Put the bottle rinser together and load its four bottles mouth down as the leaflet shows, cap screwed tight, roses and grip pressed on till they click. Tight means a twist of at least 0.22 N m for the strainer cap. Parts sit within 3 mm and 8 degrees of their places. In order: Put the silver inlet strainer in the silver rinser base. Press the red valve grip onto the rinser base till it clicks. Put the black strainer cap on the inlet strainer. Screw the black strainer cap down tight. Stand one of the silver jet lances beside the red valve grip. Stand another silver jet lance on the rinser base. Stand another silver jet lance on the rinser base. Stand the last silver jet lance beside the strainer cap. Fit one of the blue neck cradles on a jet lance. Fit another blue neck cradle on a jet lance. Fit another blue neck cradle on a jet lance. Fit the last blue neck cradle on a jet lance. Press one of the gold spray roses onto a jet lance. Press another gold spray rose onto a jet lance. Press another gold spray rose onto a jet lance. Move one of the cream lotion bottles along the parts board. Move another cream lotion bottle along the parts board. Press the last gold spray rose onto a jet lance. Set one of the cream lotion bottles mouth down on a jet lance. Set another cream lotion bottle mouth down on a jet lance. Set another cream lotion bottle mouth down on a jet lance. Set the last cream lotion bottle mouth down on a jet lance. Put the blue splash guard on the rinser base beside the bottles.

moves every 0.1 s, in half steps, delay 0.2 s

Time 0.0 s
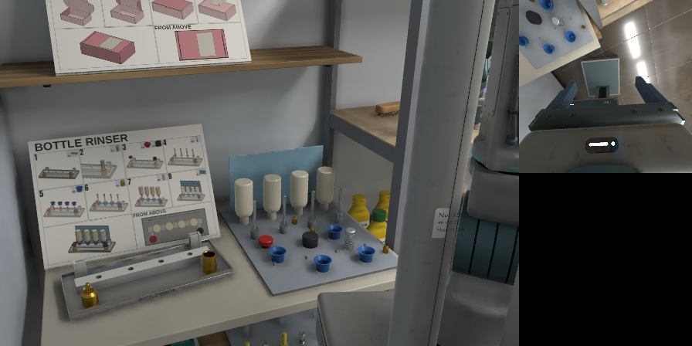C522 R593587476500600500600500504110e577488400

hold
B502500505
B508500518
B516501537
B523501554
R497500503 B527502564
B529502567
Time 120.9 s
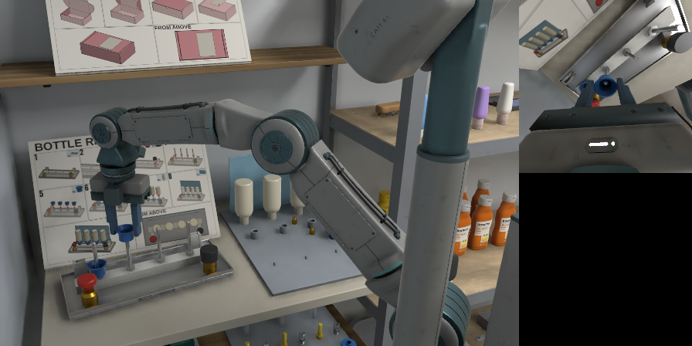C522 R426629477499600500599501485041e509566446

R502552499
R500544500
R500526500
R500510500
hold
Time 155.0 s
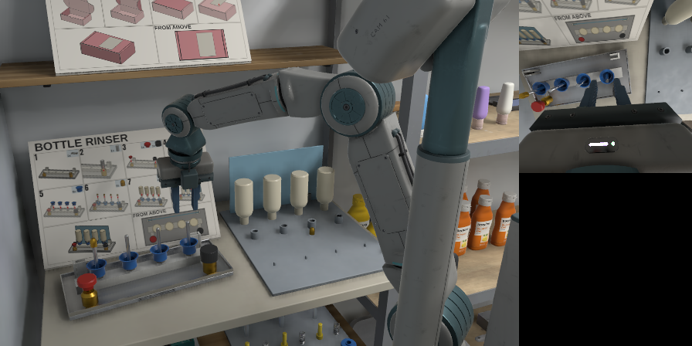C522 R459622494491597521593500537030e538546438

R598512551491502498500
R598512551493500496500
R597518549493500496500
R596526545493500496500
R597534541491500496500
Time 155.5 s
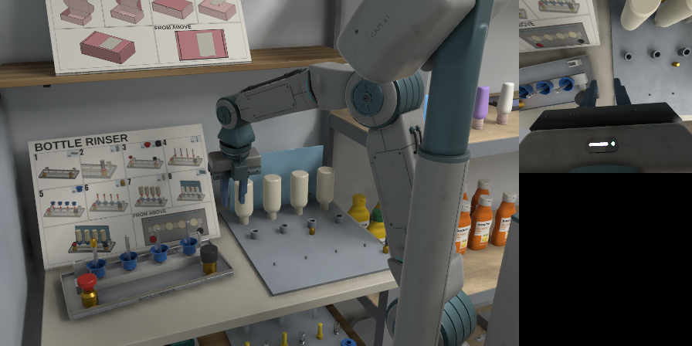C522 R484625508494599514593501536030e547544439

R596540537491500496500
R597544535491500496500
R597546535493500496500
R593546534493500496500
R588544531493500496500
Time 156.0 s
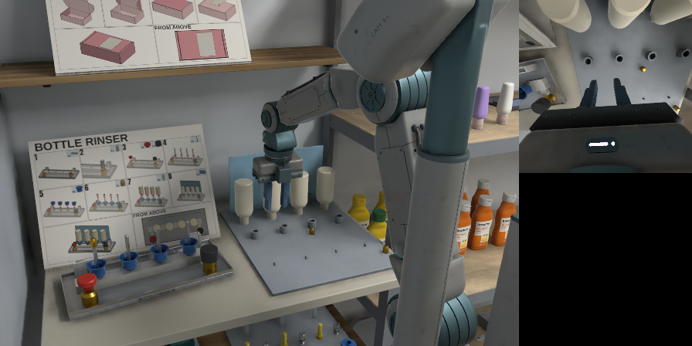C522 R509634519497600506593501536030e552544444

R570534526493500496500
R549522517
R526510509
hold
hold
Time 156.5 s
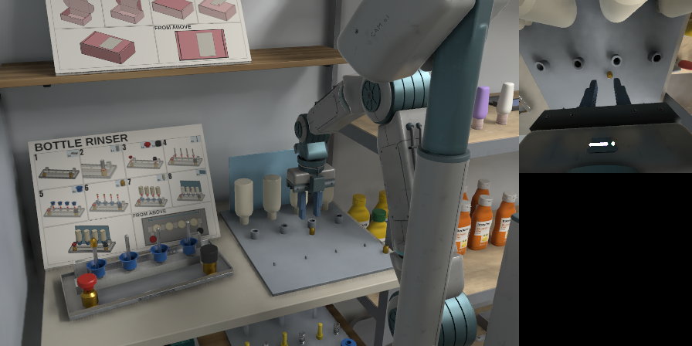C522 R529644527500600500593500537030e555546452

hold
hold
R498518501
R498534499
R498544499
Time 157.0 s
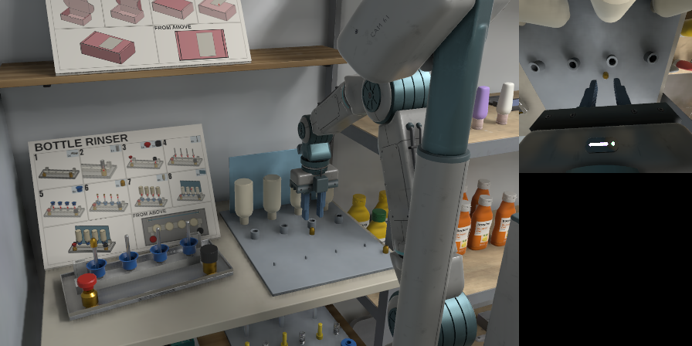C522 R530644527500600500593500536030e555546452

R500542500
R500536500
R500526500
R500512500
hold
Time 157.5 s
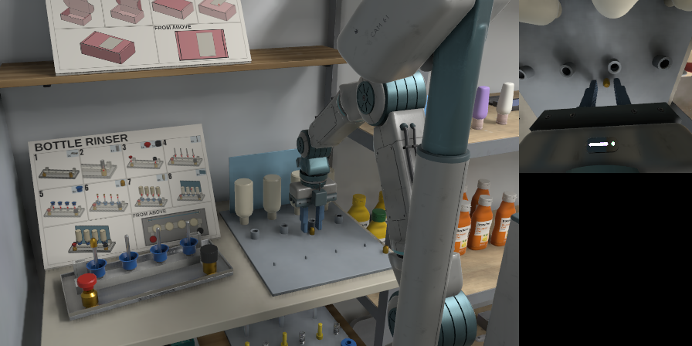C522 R530654527500600500593500536030e554549456

hold
hold
R502500499498500501470
hold
R500500500500500500500
hold
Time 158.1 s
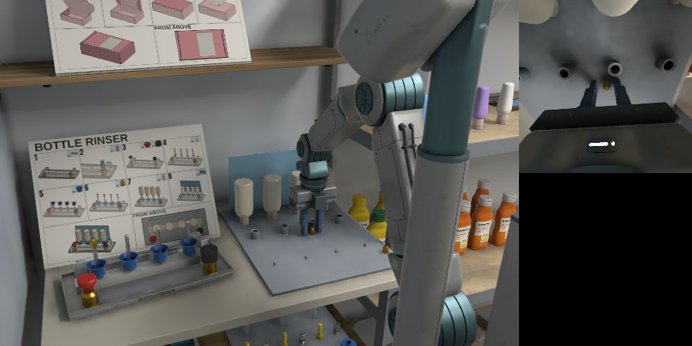C522 R530656527500600500593500536022e554549457

hold
hold
R496480499
R488460495
R471454485
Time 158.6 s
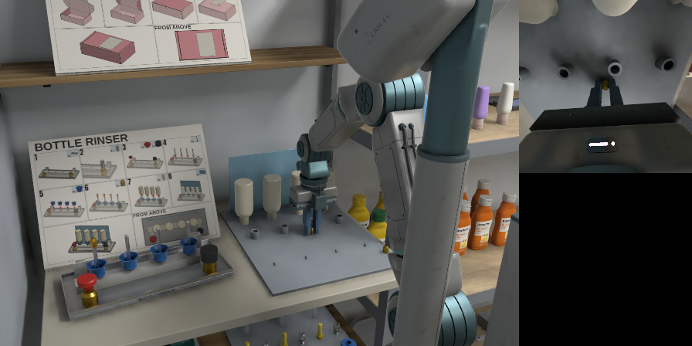C522 R530656527500600500593500536013e553549457

R452458476
R431454468
R416446459
R410444455
R411446457
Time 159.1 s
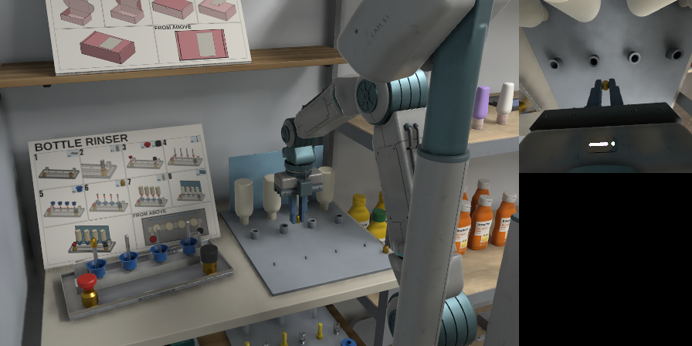C522 R518643521500600500593500536013e553546450

R411448457
R406452456
R404458455
R403466453
R401472451
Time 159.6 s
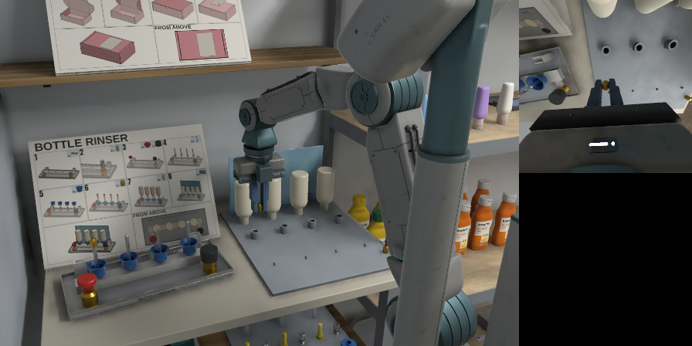C522 R494629509500600500593500536013e548545444

R398474450
R399476452
R401478451
R401482451
R401486453
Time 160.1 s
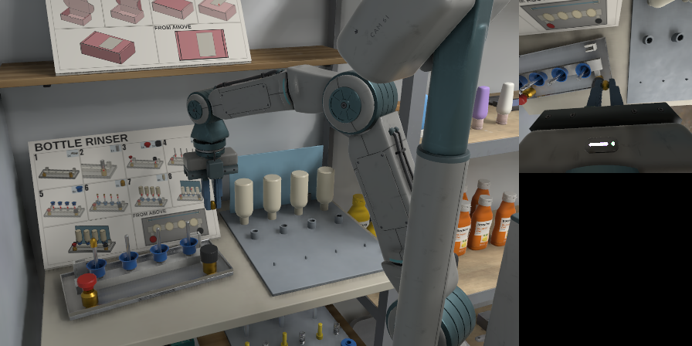C522 R468622496500600500593500536013e538548444

R404494456
R407500460
R411508463
R415512466
R425514469
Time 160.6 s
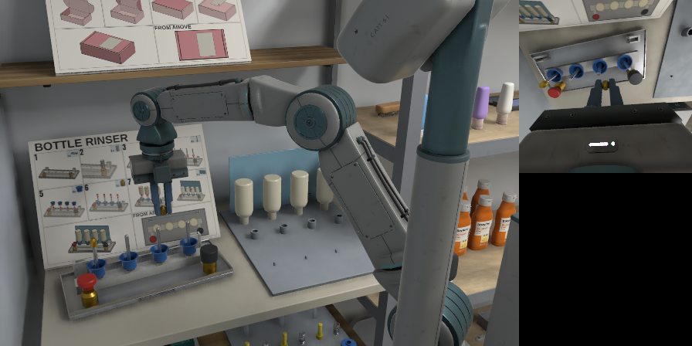C522 R443620484500600500593500536013e523555445

R437514474
R458520485
R479524491
R493516498
hold
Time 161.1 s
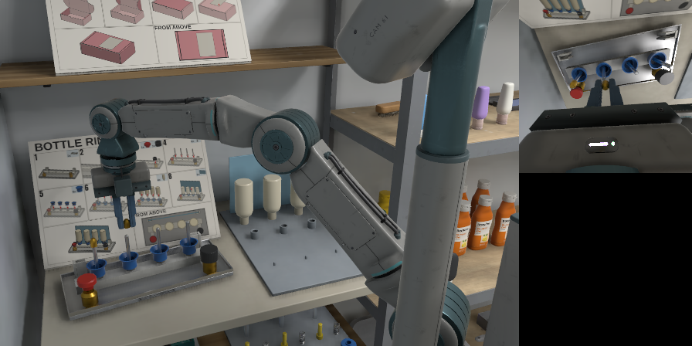C522 R427624477500600500593500536013e509565446

hold
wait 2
R500502500
R500506500
R500510500
R500512500
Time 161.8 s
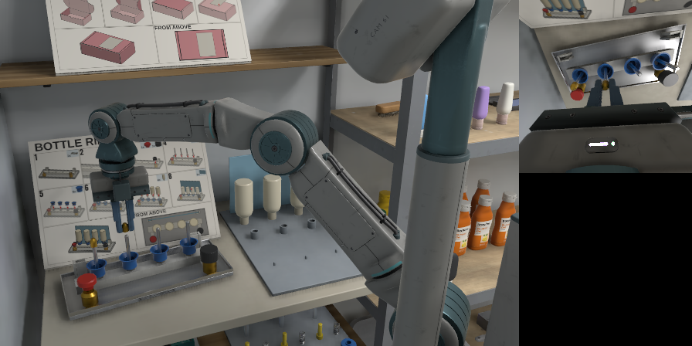C522 R426626477500600499593500536013e509566446

R501512502
R501512502
R500510500
R500510500
R502512499
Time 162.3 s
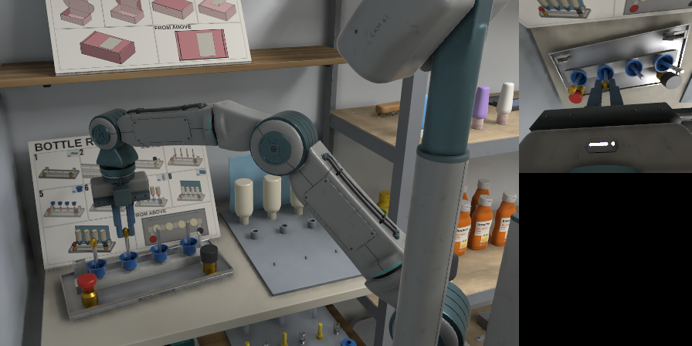C522 R426629477500600499593500536013e508566446

R502512499
R500512500
R500514500
hold
hold
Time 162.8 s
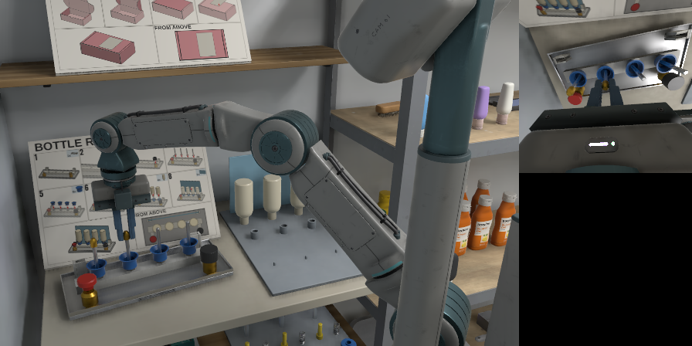C522 R426631477499600500593501536013e509566446

R498508501500500500517
R498502501
R500496500
hold
hold
hold
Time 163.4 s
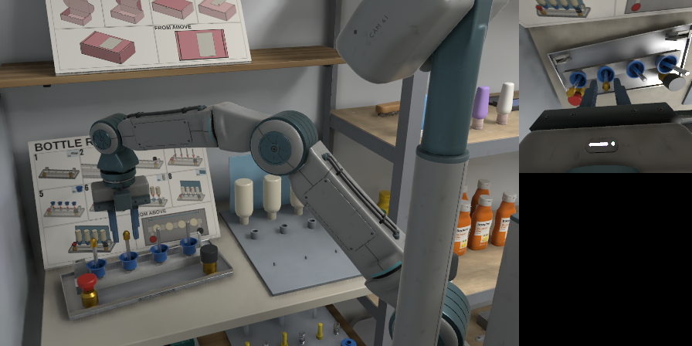C522 R426631477499600500593501536030e509566446

hold
hold
R501476502
R502454501
R509456504
R521478507502504499500
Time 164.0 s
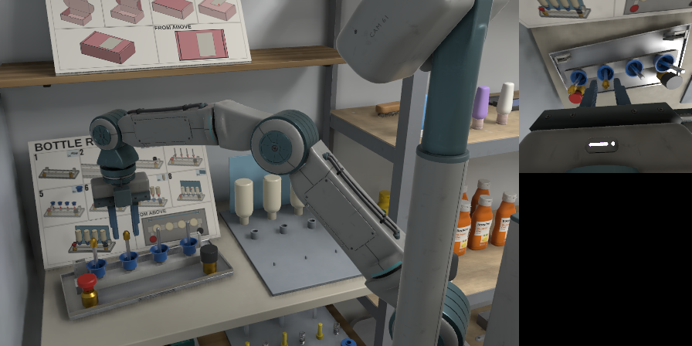C522 R426628477499600500593501536030e509566446

R549492513504510499500
R579496515506516498500
R602498515506520500500
R610502514506524500500
R616502515508524500500
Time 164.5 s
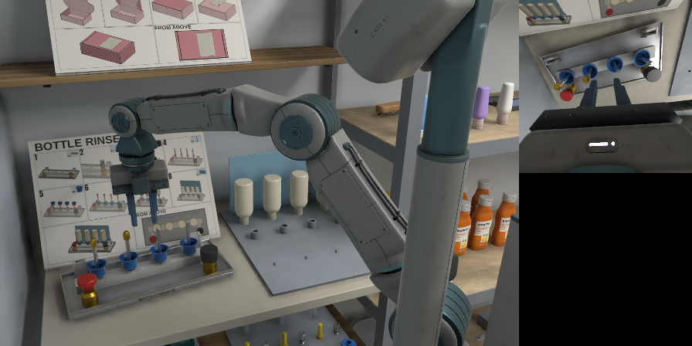C522 R439623480500600503596499529030e517559444

R616502515508524500500
R616502515508524500500
R616502515506524498500
R616502515506524498500
R615502515508524500500
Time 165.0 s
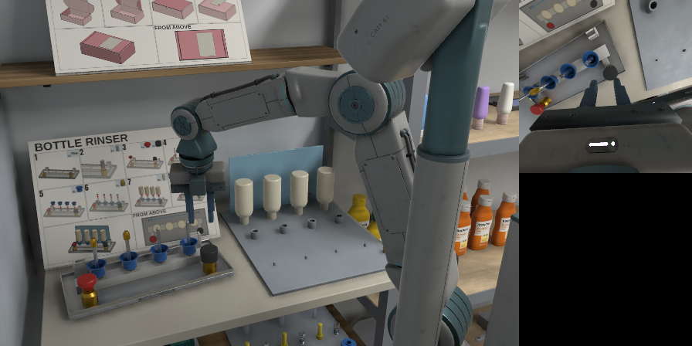C522 R469624484501599510600499507030e539545434

R617502517508524500500
R616502515508524498500
R616504515508524498500
R614504513508524500500
R615504515508524500500
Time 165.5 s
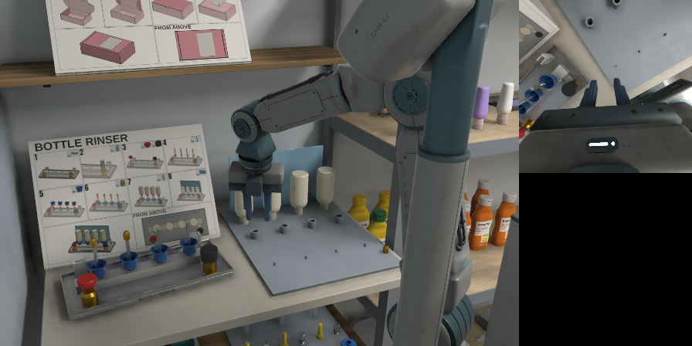C522 R499625488504599517599499485030e558539424

R615506517508524498500
R614514520508524498500
R612522522505522496500
R611532525505522496500
R608538528507522496500
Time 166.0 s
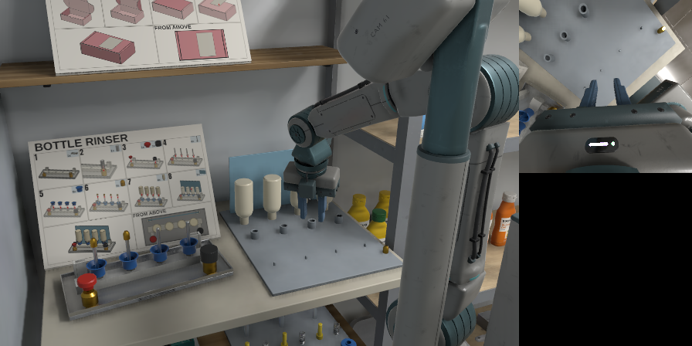C522 R530628493508597522593500464030e571538414

R606540528507522496500
R606540528507520496500
R604540529507520494500
R599538528507520494500
R579530523505516496500
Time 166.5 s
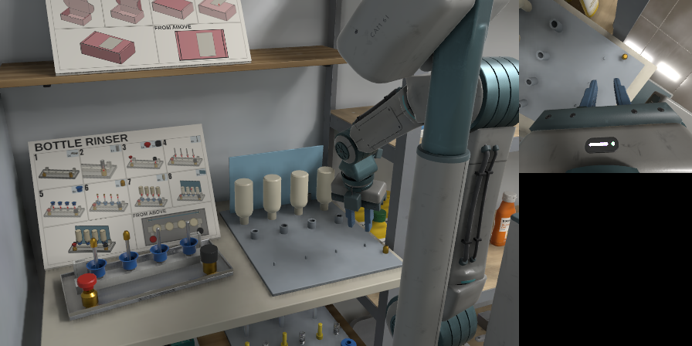C522 R558638501516595525584500446030e573538413

R556520515503512497500
R529510508503506497500
hold
hold
hold
